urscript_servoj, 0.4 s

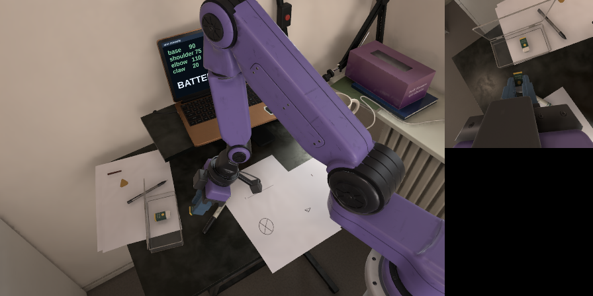R joints -14 -4 50 135 -43 -34 -7, 404 206 81, 20 46 -86, 91 -40 0, 18. Camera -29 309 737, 63 -27 -73, -48 -87 -9
servoj([-0.2456, -0.0638, 0.8714, 2.3604, -0.7459, -0.5931, -0.1175])
rq_move(206)

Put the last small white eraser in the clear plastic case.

servoj([-0.2633, -0.1058, 1.0006, 2.2275, -0.8466, -0.7880, -0.0886])
rq_move(222)
